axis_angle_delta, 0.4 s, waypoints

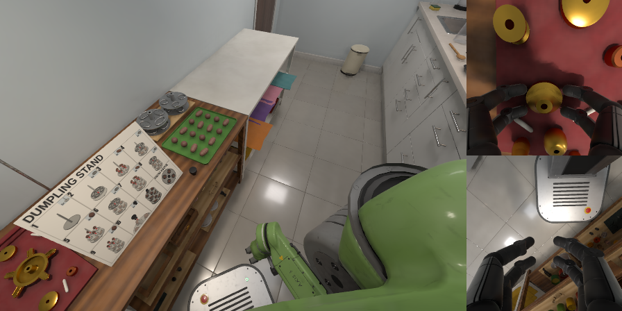R 191 -176 705, 0 0 -100, 0 100 0, 29, tips 18 -23 147, 18 23 146, -18 23 146, -18 -23 147. L 246 687 816, 0 0 -100, 79 -61 0, 50, tips 18 33 132, 18 -33 132, -18 -33 132, -18 33 132. Base. Head -21 52. Camera 100 -24 1533, 57 -22 -79, -35 -94 0

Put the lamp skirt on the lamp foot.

right position: 0.0 0.0 0.0; rotation: 0.91 -0.42 0.06 0.1; thumb: 0.0 0.0 0.0; index: 0.0 0.0 0.0; middle: 0.0 0.0 0.0; ring: 0.0 0.0 0.0
left position: 0.0 0.0 0.0; rotation: 0.91 -0.40 -0.04 0.2; gripper: 3.8; thumb: 0.0 -0.9 -0.2; index: 0.0 0.8 -0.2; middle: 0.0 0.9 -0.2; ring: 0.0 -0.9 -0.2
base: 0.0 0.0 0.0
